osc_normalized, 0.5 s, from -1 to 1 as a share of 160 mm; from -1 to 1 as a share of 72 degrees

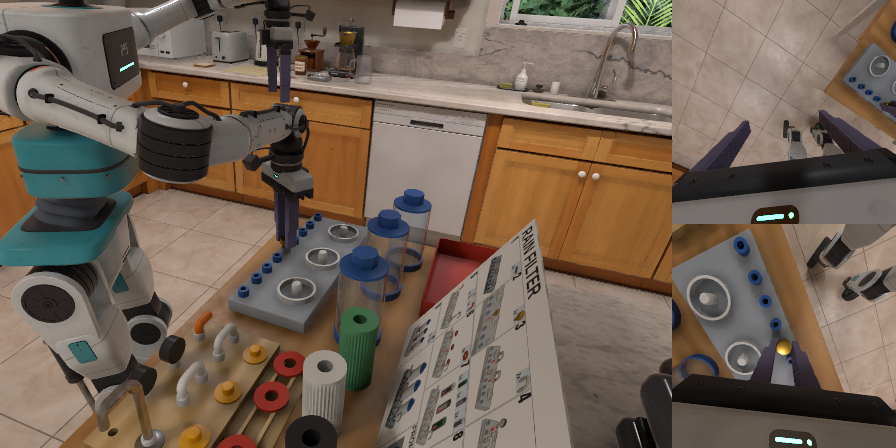R 461 -151 64, 0 0 -100, -48 88 1, 26. L 460 252 295, 0 0 -100, 21 -98 0, 128. Base. Camera 422 -960 536, 16 87 -47, 99 -15 5

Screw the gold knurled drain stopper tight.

[0.000, 0.000, 0.000, -0.004, 0.006, -0.811, 0.99, 0.000, 0.000, 0.000, 0.000, 0.000, 0.000, -1.00, 0.000, 0.000, 0.000]
